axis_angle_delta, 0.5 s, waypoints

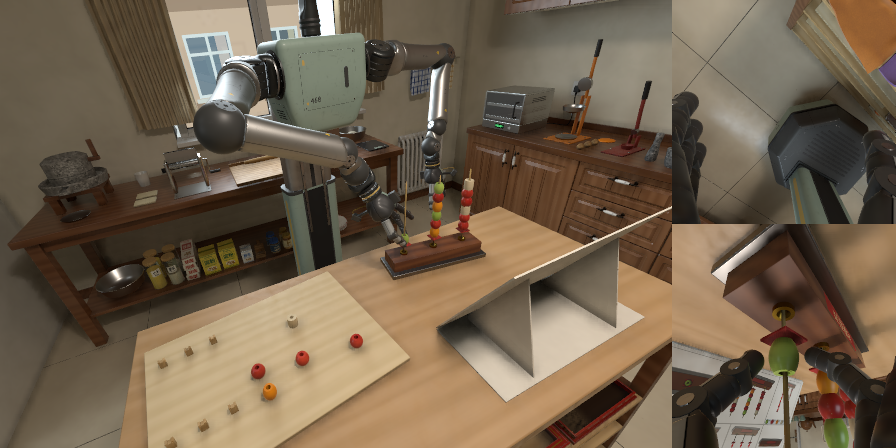R 477 -18 947, 41 36 -84, -66 75 0, 32, tips 0 -26 145, 23 95 136, 0 25 147, -23 91 138. L 207 441 810, 17 2 -99, 49 -87 7, 126, tips 0 76 145, 23 -74 147, 0 -74 147, -23 -74 147. Base. Camera 1011 -546 1431, -75 44 -50, 55 83 -9

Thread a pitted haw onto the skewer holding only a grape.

right position: -1.8 -6.7 -0.2; rotation: 0.97 -0.04 0.23 0.1; gripper: 4.0; thumb: 0.0 -0.5 0.0; index: 0.0 0.7 -0.6; middle: 0.0 0.4 0.0; ring: 0.0 1.2 -0.9
left position: 0.0 0.0 0.0; rotation: 0.97 -0.24 0.03 0.1
base: 0.0 0.0 0.0
